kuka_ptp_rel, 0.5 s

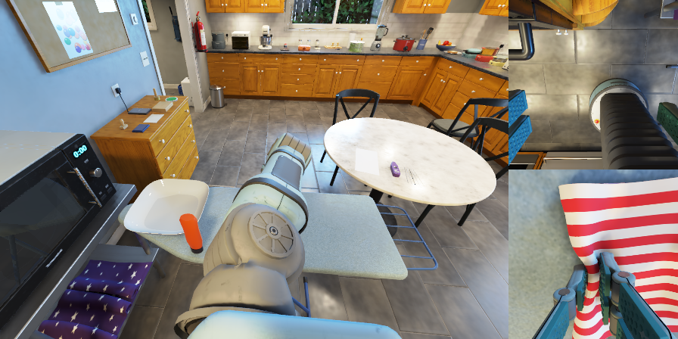R joints -65 75 53 -44 40 -10, 6 -646 903, -3 3 -100, -87 -50 1, 12. L joints 69 0 46 0 -115 0, 552 212 1132, 0 0 -100, 0 -100 0, 120. Torso joints 501. Camera 27 -85 1593, 7 -78 -62, -100 -8 0

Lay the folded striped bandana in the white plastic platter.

R: PTP_REL {A1 0.63, A2 -3.08, A3 -4.38, A4 9.76, A5 1.46, A6 -12.07}
R: GRIP(5.2)
L: PTP_REL {A1 -0.10, A2 -0.07, A3 0.29, A4 -0.05, A5 -0.17, A6 0.03}
